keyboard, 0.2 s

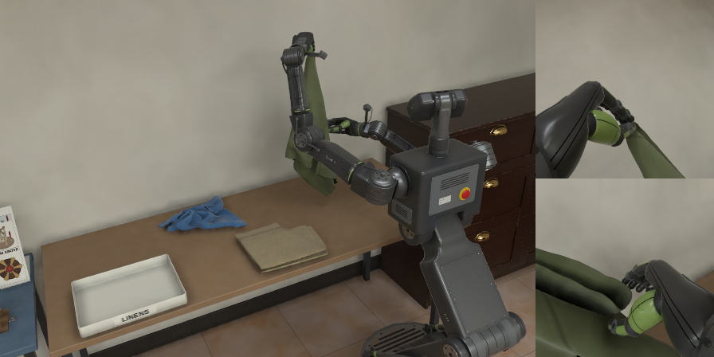R 210 809 2051, -99 14 3, 3 0 100, 64, tips 15 7 125, 21 86 126, 4 86 125, -13 87 121, -28 89 109. L 143 459 1994, 24 57 78, -17 82 -55, 0, tips 18 -37 124, 21 -50 126, 7 -47 125, -13 -47 121, -28 -49 109. Base. Camera 1166, -3 45 89, 100 6 0

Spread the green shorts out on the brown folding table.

-
